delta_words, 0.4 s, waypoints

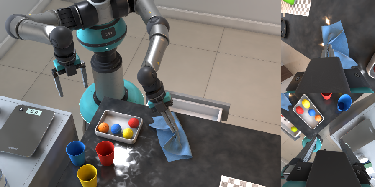R -269 954 941, 0 100 0, -89 0 -45, 80. L 88 1113 880, 42 83 -36, -90 42 -10, 2. Camera 1923, -2 72 69, 100 3 0

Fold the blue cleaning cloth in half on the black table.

R right 0 L right 3 down 1 away 1 tipaway 0 close 1
